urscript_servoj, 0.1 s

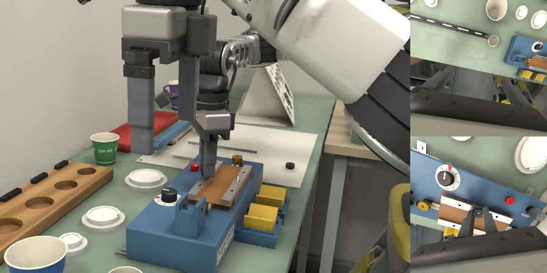R joints 79 10 -86 99 -100 94 56, 365 35 916, 0 0 -100, 55 -84 0, 21. L joints 157 86 -127 116 -72 115 -147, 302 394 1112, 0 0 -100, 0 -100 0, 110. Torso joints 409. Base. Camera 122 837 1261, 28 -90 -32, -95 -31 4
servoj([1.3836, 0.1660, -1.5028, 1.7322, -1.7432, 1.6373, 0.9743]) # right
rq_move(207) # right
servoj([2.7464, 1.4994, -2.2133, 2.0280, -1.2522, 2.0094, -2.5658]) # left
rq_move(0) # left
set_torso([0.409])
set_base([0.000, 0.000, 0.0000])

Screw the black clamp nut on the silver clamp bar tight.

servoj([1.3681, 0.1658, -1.4869, 1.7327, -1.7560, 1.6512, 1.2763]) # right
rq_move(214) # right
set_base([0.000, 0.000, -0.0001])
